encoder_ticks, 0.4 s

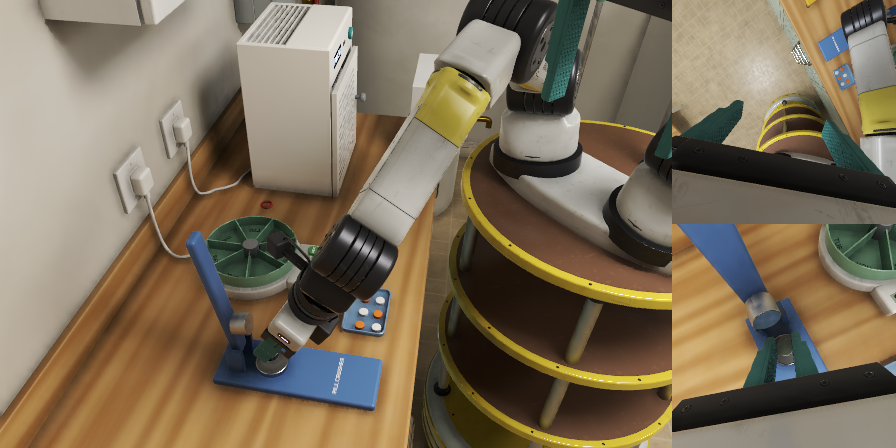R joints -32 58 -18 70 -28 56 97, 752 -27 58, 25 -44 -86, -87 -50 0, 21. L joints -4 7 -2 71 -9 102 1, 501 216 465, 0 0 -100, 0 -100 0, 110. Camera 957 462 716, -42 -64 -64, -83 55 -1
1684,2703,1840,2843,1727,2685,3154,21,2001,2126,2029,2854,1944,3213,2054,110

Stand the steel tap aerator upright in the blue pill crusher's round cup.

1687,2720,1838,2841,1727,2670,3161,17,2001,2126,2029,2855,1944,3213,2054,110
